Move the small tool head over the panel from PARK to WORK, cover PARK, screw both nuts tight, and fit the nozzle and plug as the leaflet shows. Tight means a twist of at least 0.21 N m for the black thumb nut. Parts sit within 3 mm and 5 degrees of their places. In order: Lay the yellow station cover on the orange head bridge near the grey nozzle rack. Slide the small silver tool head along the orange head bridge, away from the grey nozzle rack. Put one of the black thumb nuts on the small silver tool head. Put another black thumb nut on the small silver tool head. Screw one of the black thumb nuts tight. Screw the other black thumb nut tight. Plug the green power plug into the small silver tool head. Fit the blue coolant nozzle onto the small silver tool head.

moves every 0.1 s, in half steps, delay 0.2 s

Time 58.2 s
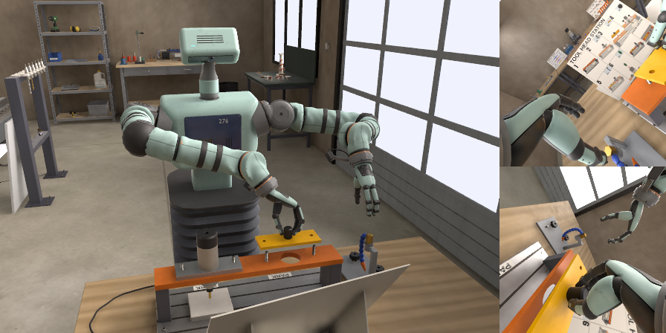C520 R527633490503591459600500507017t514524604i518555605m503553605e432571504 L584624511503600498474503596069t513501604i518420605m503420605e600587605

L536568514500484500500
L515580507500494498500
L503586503
L498586502
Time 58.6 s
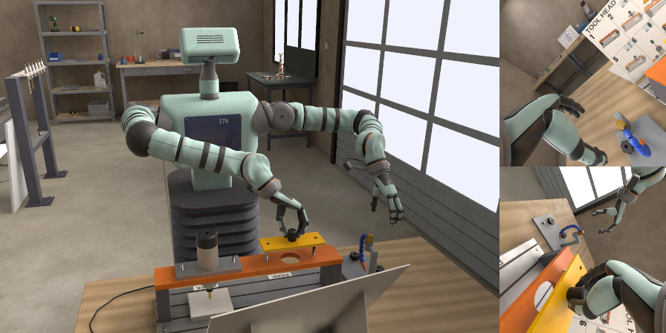C520 R527632489504591459600499507017t514524604i518555605m503553605e432571504 L596636515500600500458500591069t513501604i518420605m503420605e600592609

L495584503
L495576503
L495566503
L498544502
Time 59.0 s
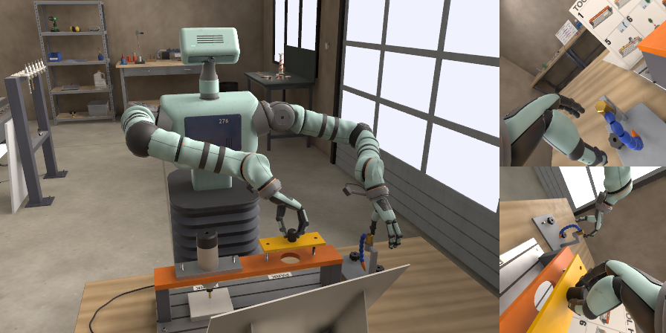C520 R527632488504591459600499507017t514524604i518555605m503553605e432571504 L596656515500600501457499591069t513501604i518420605m503420605e597604609

L498516502
L496500501
hold
L498496502
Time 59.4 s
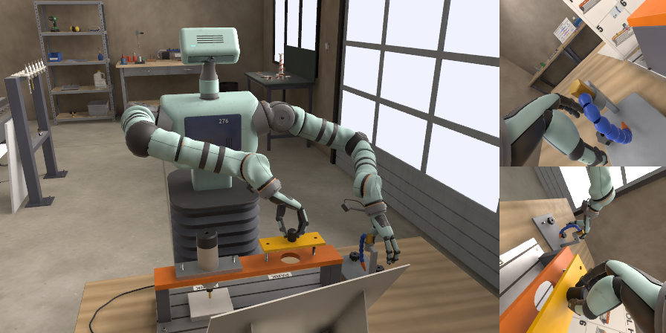C520 R527632488504591459600499507017t514524604i518555605m503553605e432571504 L596664515500600500457500591069t513501604i518420605m503420605e596608609

hold
hold
R493496503
R491496502
R494496501
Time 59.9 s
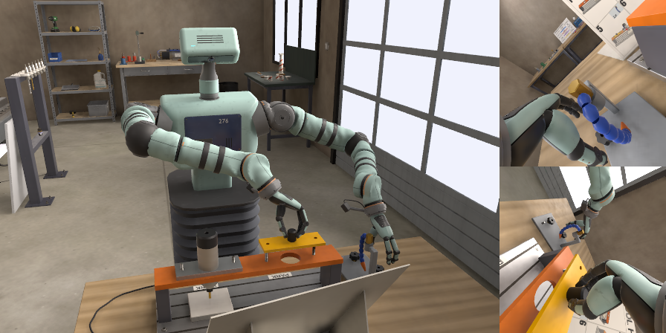C520 R527632488504591459600499507017t514524604i518555605m503553605e432571504 L596664515500600500458500591069t513501604i518420605m503420605e596608609

hold
hold
R497498503 L498498502t500498500m500501500
R498506502 L498514502t500493500i500505500m500507500
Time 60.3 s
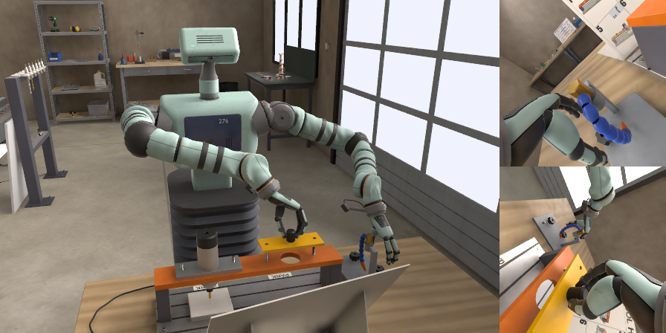C520 R527633488504591459600499507017t514524604i518555605m503553605e431571504 L596664515500600500458500591069t513501604i518420605m503420605e596608609

R498514502 L496530501500498500500t500494500i500511500m500511500
R498514502 L496536501t500494500m500505500
R498514502 L498534502t500494500i500504500m500505500
R497518503 L498532502t500494500i500501500m500502500
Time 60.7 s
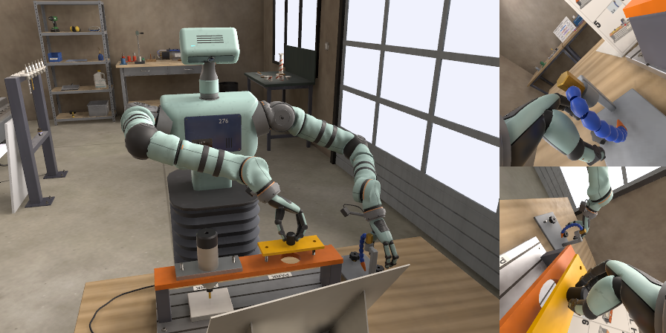C520 R527636488504591459600499507017t514524604i518555605m503553605e432574504 L596670514500600501457499590054t513495604i518429606m503428605e594612608

R497524503 L497528503t501479498i500512499m500508499
R496526501 L497516503t500497500i500502500m500501500
R496522501 L498502502t501483497i500511498m500507499
R497512503 Lt499508501i500495500m500498501
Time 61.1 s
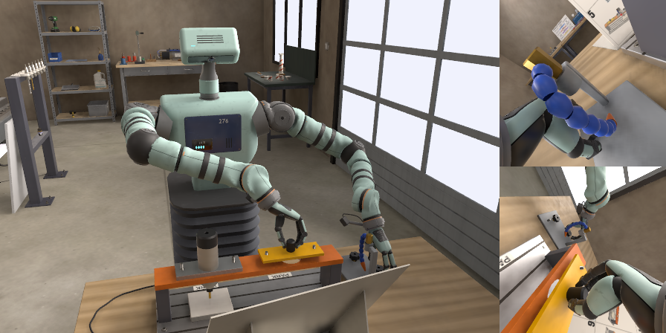C520 R527642488504591459600499507017t514524604i518555605m503553605e432578504 L596677515500600500457499590035t513482604i518437605m503433604e592616608

hold
R497498503 Lt499512501i500492501
Lt500506500i500497500
Lt500502500
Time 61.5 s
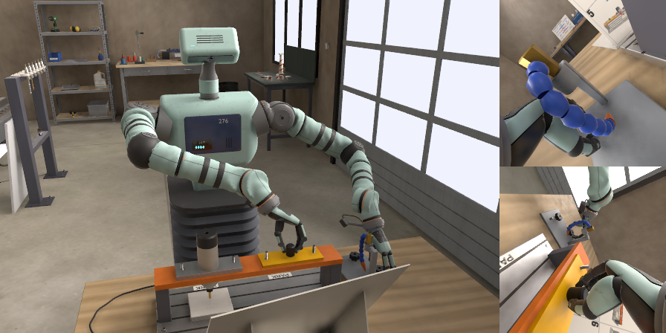C520 R527643488504591459600499507017t513524604i518555605m503553605e432579504 L596677514500600500457500590044t512488605i518432605m503432605e592616608

L500496500500502500500
L502496498500504500500
hold
hold
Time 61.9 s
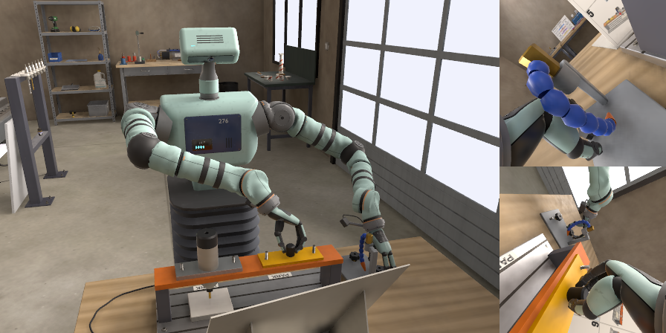C520 R527643488504591459600499507017t513524604i518555605m503553605e432579504 L596677514500600500458499591047t512490605i518432605m503431605e592616608

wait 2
L498474502
L497450503
L494438519
L488438538498502500500
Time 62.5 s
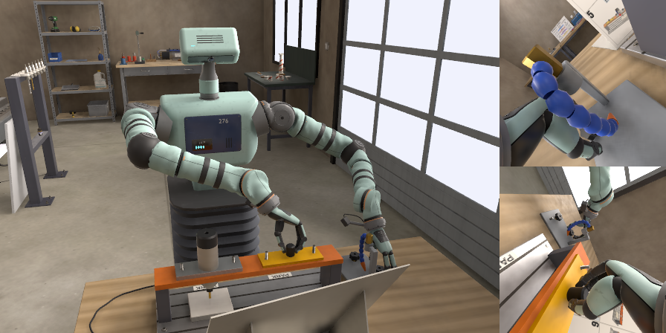C520 R527644488504591459600499507017t513524604i518555605m503553605e432579504 L596673514500600500458500591047t512490605i518432605m503431605e594613608

L478456567494510499500e511456564
L464480591490518498500
L456498601486524497500
L453506598486528497500
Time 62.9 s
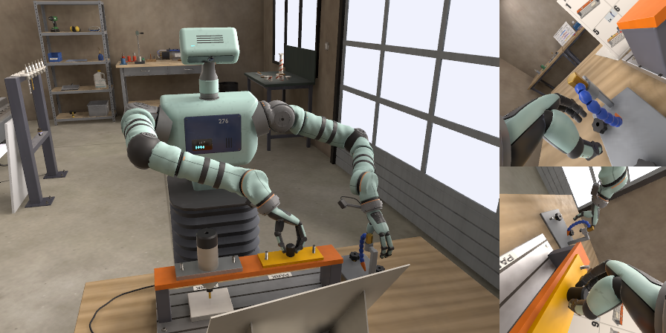C520 R527644488504591459600499507017t513524604i518555605m503553605e432579504 L593663525501600497463503593046t512490605i518431605m503431605e596603622

L454512580486530497500
L458516554486530497500
L476518499490518498500
L496518450496506499500
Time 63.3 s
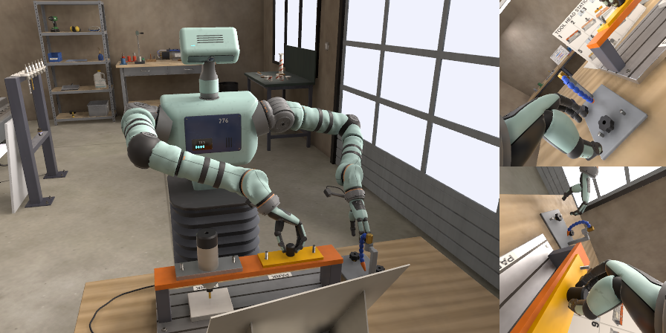C520 R527643488504591459600499507017t513524604i518555605m503553605e432579504 L583665543502599486483514598047t512490605i518431605m503431605e592598640

L503524449500502500500
L500532471
L498534489
L499530496
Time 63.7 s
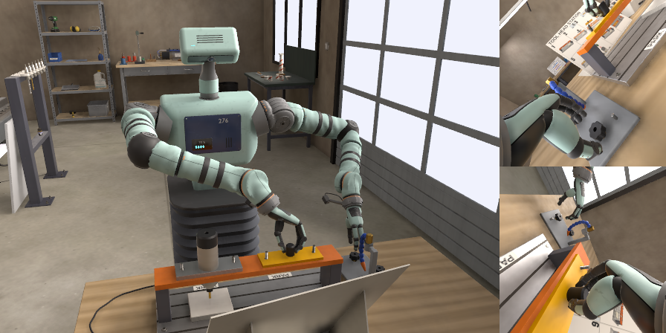C520 R527644488504591459600499507017t513524604i518555605m503553605e432579504 L582671535502599483489517598047t512490605i518431605m503431605e592606633

L498516500
L498504502
L498498502
hold
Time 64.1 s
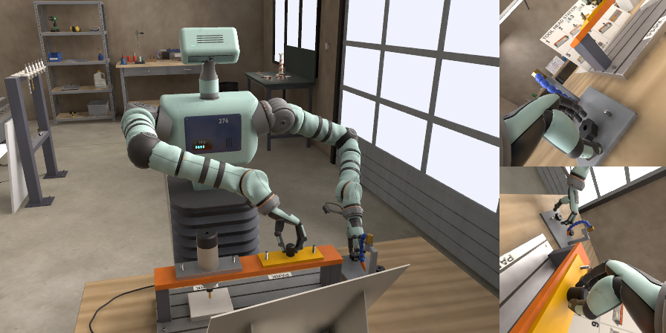C520 R527644488504591459600499507017t513524604i518555605m503553605e432579504 L582677534502599483489517598047t512490605i518431605m503431605e591610632

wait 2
R498498502t501507499i500495499m500498500 Lt500494500i500506500m500506500
Rt501500500i500499500m500499500 Lt500489500i500511500m500511500
Rt500499500i500501500m500501500 Lt500488500i500512500m500512500
Rt500499500i500502500m500502500 Lt500497500i500501500m500501500
Rt500498500i500502500m500503500 Lt501493498i500503499m500502499
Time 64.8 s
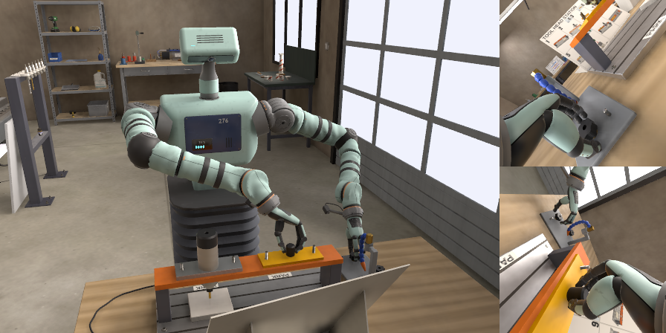C520 R527643488504591459600499507019t513523604i518556606m503554605e432579504 L582677534502599483489517598033t512484605i518439605m503438606e591610632

Rt500497500i500503500m500503500 Lt501491498i500505499m500502499
Rt500491500i500508500m500509500 Lt501490498i500507499m500504499
Rt500491500i499509500m500510500
Lm501504499
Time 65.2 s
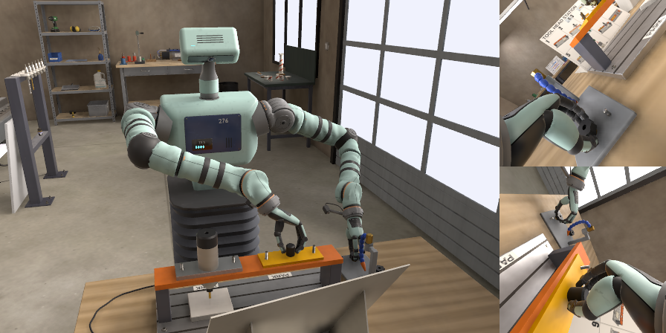C520 R527644488504591459600499507024t513521604i518558606m503557605e432579504 L582677534502599483489517598026t513479604i518441605m503440605e591610632

hold
Lt500491498
Rm501501500
hold
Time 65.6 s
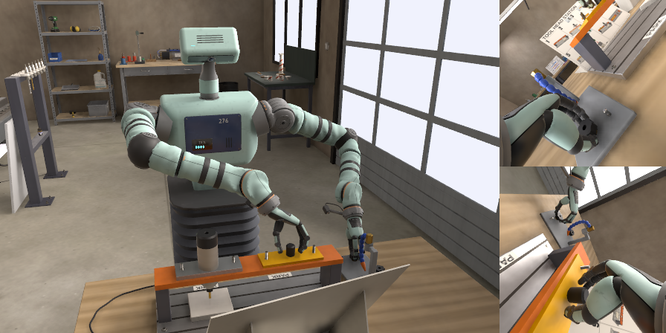C520 R527644488504591459600499507041t513513604i518566606m503566605e432579504 L582677534502599483489517598026t513480604i518442605m504441605e591610632

hold
R498474502 L499472506
R495450505e496462499 L498446510
R477442522t499500500e478452495 L497424514
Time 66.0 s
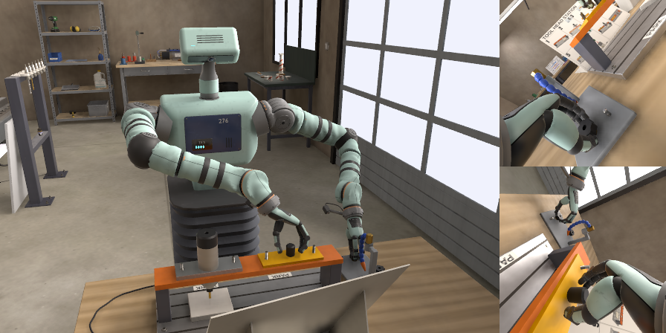C520 R527643488504591459600499507042t513512604i518567606m504567605e432578504 L582676534502599483489517598026t513480604i518442605m504441605e591608632

R455446539 L491412514
R437462556 L463414500
R425478566502500500500 L437424480
R417488564502502500500 L419442467500502500500
